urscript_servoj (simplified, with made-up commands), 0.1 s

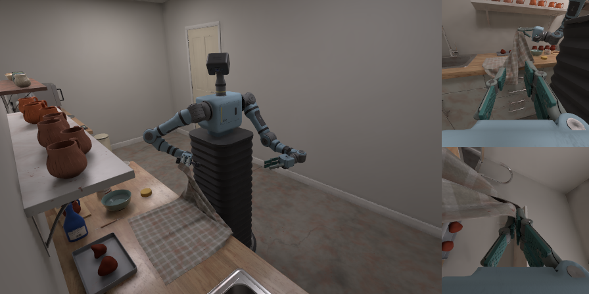R joints -62 41 136 88 74 8, 227 -438 1161, 79 -58 22, 3 39 92, 2. L joints 31 3 52 91 -107 83, 390 18 1060, -26 -96 0, -96 26 0, 36. Torso joints 481. Camera 1102 -954 1678, -70 60 -39, 67 74 -4
right: servoj([-1.0871, 0.7168, 2.3702, 1.5356, 1.2877, 0.1347])
right: rq_move(251)
left: servoj([0.5469, 0.0611, 0.9100, 1.5920, -1.8725, 1.4573])
left: rq_move(179)
set_torso([0.481])

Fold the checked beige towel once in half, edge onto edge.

right: servoj([-1.0690, 0.7841, 2.3078, 1.6773, 1.4521, 0.1914])
right: rq_move(255)
